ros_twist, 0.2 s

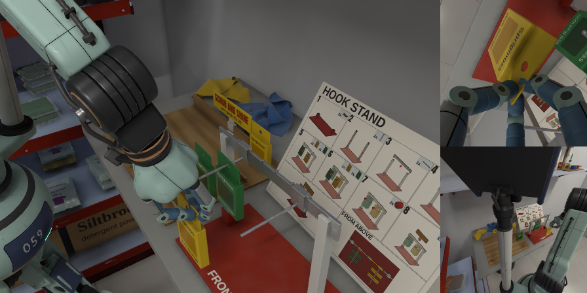R 471 -62 241, 20 25 -95, 65 69 32, 5, tips 0 -3 144, 11 9 149, -11 9 149. Base. Camera 641 -471 672, -23 78 -58, 97 25 -4

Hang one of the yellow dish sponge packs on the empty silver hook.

twist: {linear: {x: 0.154, y: -0.129, z: -0.005}, angular: {x: 0.00, y: 0.00, z: 0.00}}
gripper: {position: 0.002}
thumb: {thumb_x: 0.000, thumb_y: 0.000, thumb_z: 0.000}
index: {index_x: 0.000, index_y: 0.000, index_z: 0.000}
middle: {middle_x: 0.000, middle_y: 0.000, middle_z: 0.000}
cmd_vel: {linear: {x: 0.000, y: 0.000}, angular: {z: 0.00}}
